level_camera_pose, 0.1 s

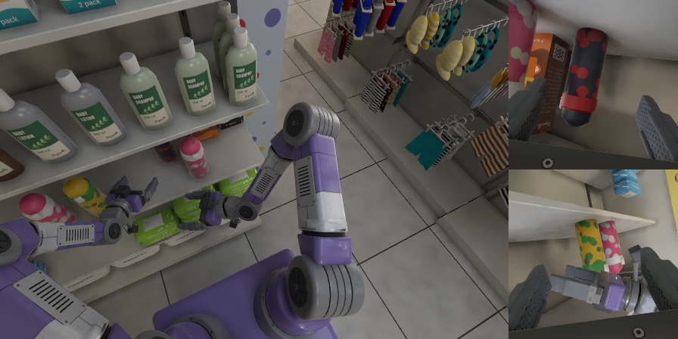R -217 797 308, -92 39 7, -9 -4 -100, 94. L -383 778 404, 7 44 90, -100 3 6, 94. Camera 915, 0 86 50, 100 0 0
R446699327408539507491496400094 L404695351507544590400503506094

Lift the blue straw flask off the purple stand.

R443704325404525514485497401094 L405694356509529595400502509094
